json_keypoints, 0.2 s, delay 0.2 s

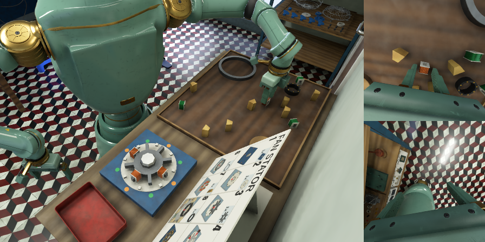R 247 -349 664, 0 0 -100, -50 -87 0, 110. L 436 455 865, 0 1 -100, -29 96 0, 38. Base. Camera 863 -155 1491, -57 33 -75, 48 88 1
{"right": {"points": [247.3, -349.6, 783.6, 279.2, -293.0, 663.6, 214.6, -405.9, 663.7]}, "left": {"points": [435.6, 454.1, 984.8, 427.3, 482.4, 864.9, 444.3, 427.2, 864.7]}, "base": [0.0, 0.0, 0.000]}

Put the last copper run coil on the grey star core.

{"right": {"points": [247.3, -349.7, 783.6, 279.2, -293.1, 663.6, 214.6, -405.9, 663.7]}, "left": {"points": [435.9, 453.9, 970.2, 427.9, 482.2, 850.3, 444.9, 426.9, 850.1]}, "base": [0.2, -0.1, 0.000]}
